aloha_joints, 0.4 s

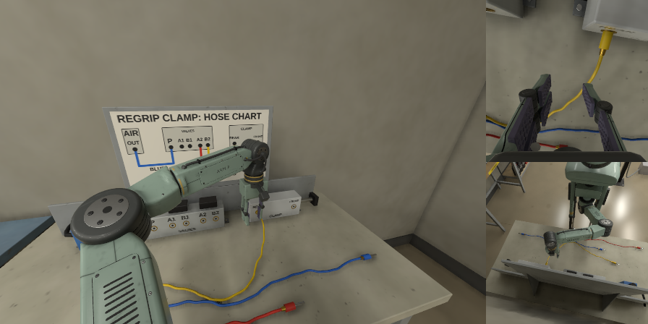R joints -31 113 81 93 -114 -96 -74, 705 -170 108, 1 -1 -100, 15 -99 1, 44. Torso joints 580. Base. Camera 246 -22 499, 91 -22 -35, -24 -97 0
[-0.546, 1.978, 1.414, 1.628, -1.982, -1.682, -1.291, 0.36, 0.580, 0.000, 0.000, 0.000]

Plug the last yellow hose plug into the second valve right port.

[-0.874, 1.980, 1.336, 1.815, -2.027, -1.682, -1.454, 0.36, 0.580, 0.000, 0.000, 0.000]
